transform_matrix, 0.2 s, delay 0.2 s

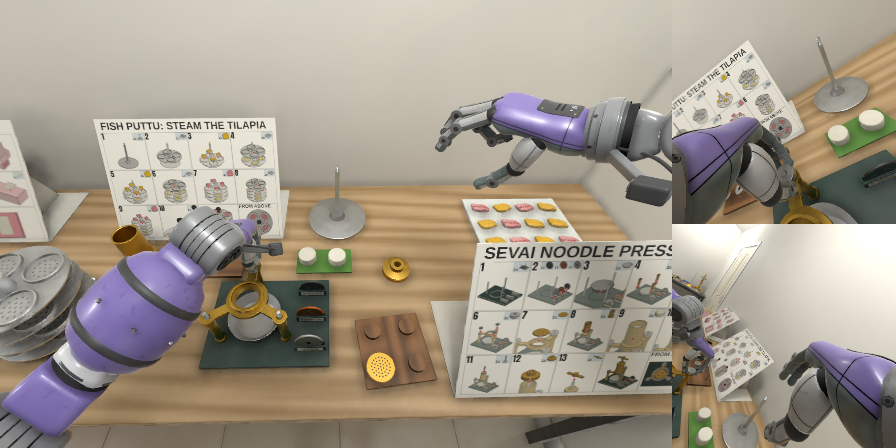R 449 -182 363, 32 38 -86, 56 66 50, 60, tips 15 10 124, 24 85 125, 7 85 125, -10 40 66. L 446 168 122, -1 1 -100, -99 -15 0, 19, tips 16 -30 124, 25 -64 125, 6 -65 125, -10 -40 62. Base. Head 0 48. Camera 98 1 621, 67 0 -74, 0 -100 0
right matrix: -0.763 0.559 0.323 0.449 0.646 0.659 0.385 -0.182 0.002 0.502 -0.865 0.363; gripper: 0.060; thumb: 0.015 0.010 0.124; index: 0.024 0.085 0.125; middle: 0.007 0.085 0.125; ring: -0.010 0.040 0.066
left matrix: 0.155 -0.988 -0.005 0.446 -0.988 -0.155 0.009 0.168 -0.009 0.004 -1.000 0.122; gripper: 0.019; thumb: 0.016 -0.030 0.124; index: 0.025 -0.064 0.125; middle: 0.006 -0.065 0.125; ring: -0.010 -0.040 0.062
base: 0.000 0.000 0.000
head: -0.001 0.838

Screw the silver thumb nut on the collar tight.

right matrix: -0.763 0.560 0.322 0.449 0.646 0.659 0.384 -0.183 0.003 0.501 -0.865 0.362; gripper: 0.059
left matrix: -0.595 -0.804 -0.005 0.446 -0.804 0.595 -0.004 0.167 0.006 0.001 -1.000 0.123; gripper: 0.003; thumb: 0.019 -0.066 0.108; index: 0.021 -0.045 0.119; middle: 0.005 -0.047 0.118; ring: -0.010 -0.041 0.058
head: -0.001 0.837
